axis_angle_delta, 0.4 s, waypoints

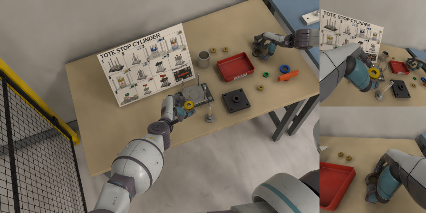R 760 -360 4, 13 55 -82, 97 -23 1, 24, tips 24 27 134, 25 88 135, 9 55 82. L 623 162 205, -6 -74 -67, -100 7 2, 22, tips 22 -28 153, 23 -84 155, 9 -56 79. Base. Camera 121 445 1350, 44 -14 -89, -52 -85 -12

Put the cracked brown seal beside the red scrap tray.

right position: 0.0 -0.1 0.1; rotation: 0.06 0.99 -0.10 0.1; gripper: 2.6; thumb: 0.0 -0.1 0.0; index: 0.0 0.1 0.0; middle: 0.0 0.0 0.0
left position: 0.0 0.0 0.0; gripper: 0.7; thumb: 0.2 -2.3 -0.6; index: 0.3 2.2 -0.6; middle: 0.0 0.1 0.1
base: 0.0 0.0 0.0
